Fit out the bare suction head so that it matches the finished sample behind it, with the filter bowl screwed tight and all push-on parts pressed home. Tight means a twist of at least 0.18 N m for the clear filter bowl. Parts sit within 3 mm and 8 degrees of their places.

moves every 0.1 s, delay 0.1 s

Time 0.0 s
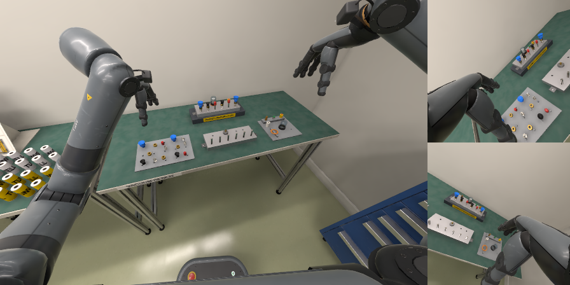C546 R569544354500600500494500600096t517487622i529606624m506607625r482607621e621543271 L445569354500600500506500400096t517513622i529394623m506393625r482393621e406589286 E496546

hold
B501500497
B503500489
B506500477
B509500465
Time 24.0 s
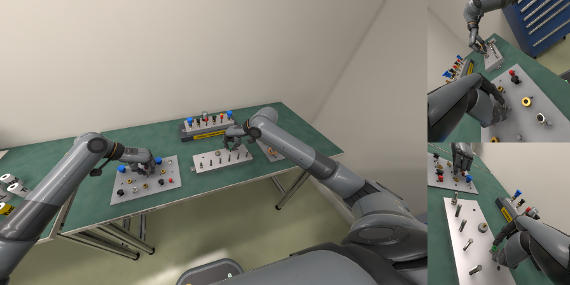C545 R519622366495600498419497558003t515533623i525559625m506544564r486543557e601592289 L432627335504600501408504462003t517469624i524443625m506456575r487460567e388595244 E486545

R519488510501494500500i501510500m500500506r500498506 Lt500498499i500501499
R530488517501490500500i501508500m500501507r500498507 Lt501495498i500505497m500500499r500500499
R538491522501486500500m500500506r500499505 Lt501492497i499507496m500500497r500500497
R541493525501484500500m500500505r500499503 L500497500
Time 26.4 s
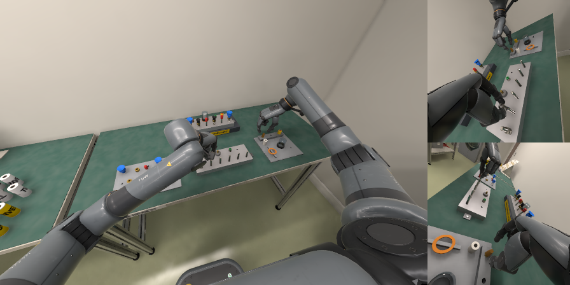C545 R564617391496600499400497506018t516522623i526570625m506544575r487540567e594576307 L495610344502600503453504412001t516467623i524444625m506455563r486457556e416601273 E486545

L501501500
L502503500501500501500
L503504500
L503504499501500500500
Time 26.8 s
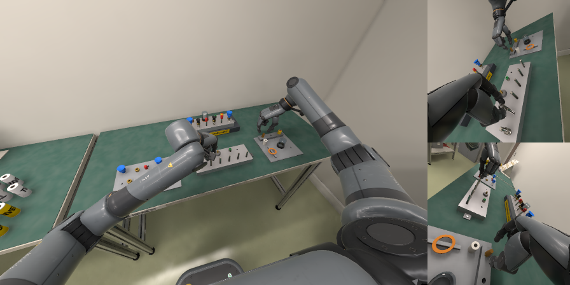C545 R564617391496600499400497506018t516522623i526570625m506544575r487540567e594576307 L496612344502600504453504412001t516467623i524444625m506455563r486457556e417601273 E486545

L502505499
L500505499
hold
hold
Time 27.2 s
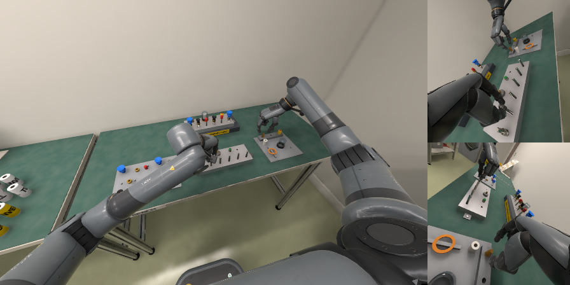C545 R564617391496600499400497506018t516522623i526570625m506544575r487540567e594576307 L496613344502600505453505412001t516467623i524444625m506455563r486457556e417602272 E486545

hold
R501509500t500504500i499496500 L500511500t501497499i499504498
R501517499 L500521500t500499500i500501500
R500517498t500504500 L499522500t500501500i500499500
R499512499t500504500i499496500 L499515500t500502500i500498500
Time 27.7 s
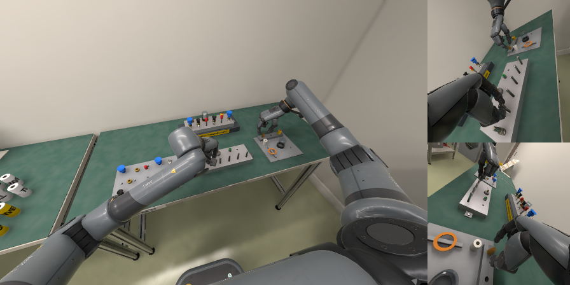C545 R564621391496600498400497506013t517526623i525566625m506544575r487540567e593578306 L496619344502600504453505412002t516468623i524443625m506455563r486457556e416604269 E486545

R499506499i499496500 L500506499t500502500i500498500
R500502499t500503500i499496500 L500498500t500503500i500497500
Rt500503500i499495500 L497484500t501508500i501490500m500501504r500502504
Rt500503500i499495500 L491471499t501508500i501489500m500500506r500503506
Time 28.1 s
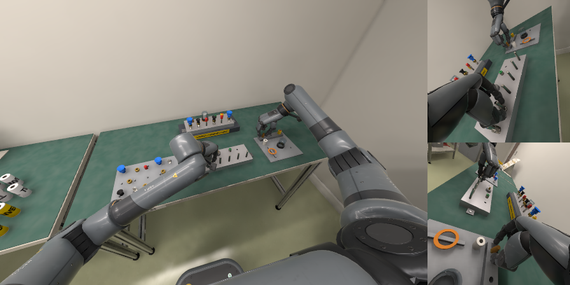C545 R564624391496600499400496506008t517529623i525562625m506544575r487540567e593579306 L496620344502600504453505412006t516470623i525441625m506455563r486457556e416604269 E486545

R500500500t500503500i499495500 L478467496t501505500m500500506r500502507
R500499500t500504500i499495500 L466468493m500500506r500501506
R499494500i500498500 L457476492499500500500m500500505r500500505
R497489499t501500500i500498499 L453484492m500501505
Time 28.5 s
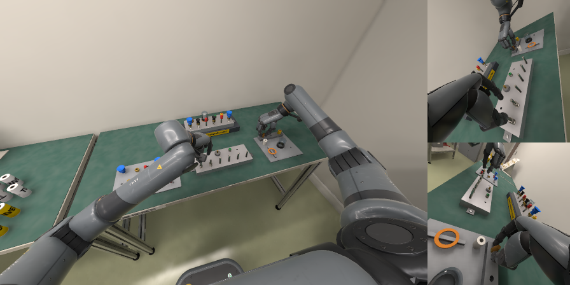C545 R564623391496600499400496506003t516532624i524558625m506544575r487540567e593579306 L485607342502600505453505412017t517477623i526431625m506456571r487460564e408601267 E486545

R486488494500502500500t501504499i500494498m500500499r500500499 L451489491
R473489487500504500500t501507498i499491497m500500497r500500497 L451491491499500500500
R462491481500507500500 L451492491
R457492479500509500500t501509498m500500497r500500497 L450491491
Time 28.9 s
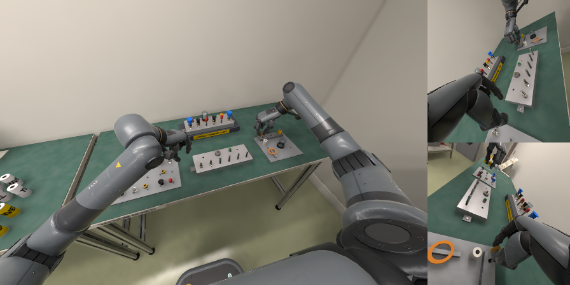C545 R556618387497600499401497510002t516532623i524556625m506544573r487540565e597581302 L465602338502600504453505412017t517477623i526430625m506456575r487460566e397599256 E486545

R455493479500509501500t502509498m500500497r500500497 L449491491499500500500
R454494479500509501500m500500497r500500497e506506489 L452491491e485496475
R454495478500509501500m500500497r500500497 L460493493
R454495477500509501500 L469496495
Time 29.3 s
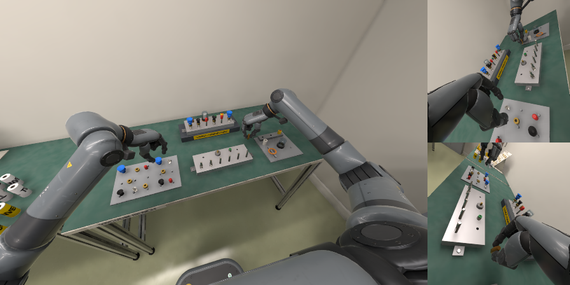C545 R537616378497600499403497523001t516533623i524556625m506544569r487540561e600584297 L444599334503600503453504412017t517477623i526430625m506456575r487460566e390598245 E486545

R455494478500509501500m500500497r500501497 L482498497
R455494478500509500500
R454493479500509500500
R454494479500509500500t503508498m500500497r500501498
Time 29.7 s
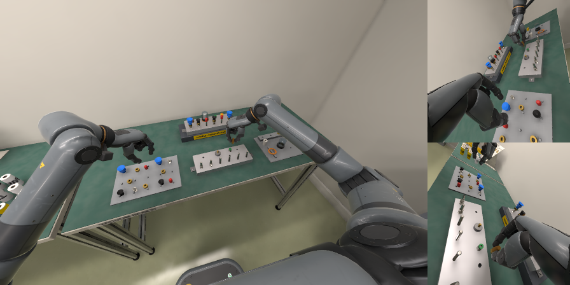C545 R517613369497600500407497536001t516533623i524556625m506544566r487541558e598587297 L437598333503600503453504412017t517477623i526430625m506456575r487460566e389597243 E486545

R454495479500509501500
R455497479500509501500
R462506481500509500500
R469514484500508500500
